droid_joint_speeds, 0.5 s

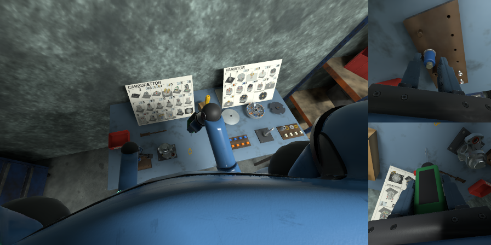R joints -10 -8 132 10 -107 -26, 402 -122 258, 24 21 -95, -65 76 0, 46. L joints -4 -15 102 -7 -84 65, 350 227 54, 7 12 -99, -87 49 0, 32. Torso joints 844. Base. Camera 93 -13 930, 45 -9 -89, -20 -98 0

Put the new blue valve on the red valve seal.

[0.00, 0.00, 0.00, 0.00, 0.00, 0.00, 0.66, 0.00, 0.00, -0.01, 0.00, 0.00, 0.00, 0.89, 0.000, 0.000, 0.000, 0.000]
